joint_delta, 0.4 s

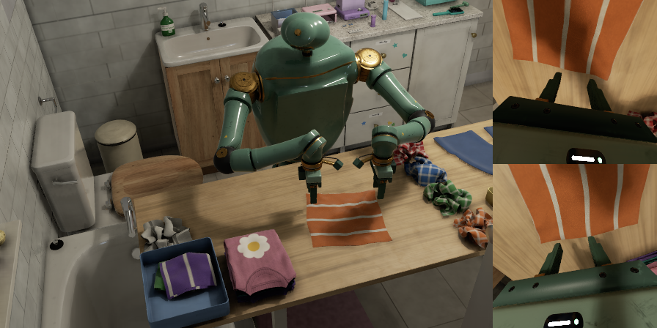R joints 79 30 -66 109 123 -135 46, 478 -118 84, 3 0 -100, 97 -24 3, 50. L joints 77 21 -60 94 120 -141 13, 532 99 86, 2 -1 -100, -97 23 -3, 50. Torso joints 239. Base. Camera 1690 -587 1243, -77 16 -62, 26 96 -7

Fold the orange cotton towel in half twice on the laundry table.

R464479533397453506397500 L482432534366421511402500 B500500500
